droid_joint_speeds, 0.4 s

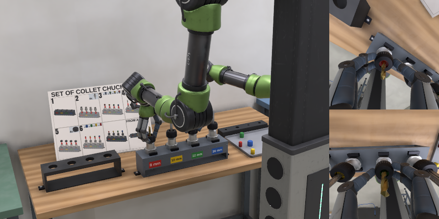R joints -20 6 90 36 -80 114, 483 -10 969, -1 -2 -100, -8 -100 2, 33, tips 0 -26 145, 12 24 146, -12 24 146. L joints 1 3 93 37 -83 108, 510 168 968, 0 1 -100, 34 -94 -1, 33, tips 0 26 145, 12 -24 146, -12 -24 146. Torso joints 821. Base. Camera -957 954 1690, 81 -47 -35, -51 -86 -3

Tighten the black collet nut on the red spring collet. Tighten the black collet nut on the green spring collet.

[-0.24, -0.13, 0.15, -1.07, 0.59, 1.91, 0.85, 0.000, 0.000, 0.000, 0.000, 0.000, 0.000, 0.000, 0.000, 0.000, -0.06, 0.29, -0.38, -0.15, -0.90, -1.25, 0.85, 0.000, 0.000, 0.000, 0.000, 0.000, 0.000, 0.000, 0.000, 0.000, 0.000, 0.000, 0.000, 0.000]
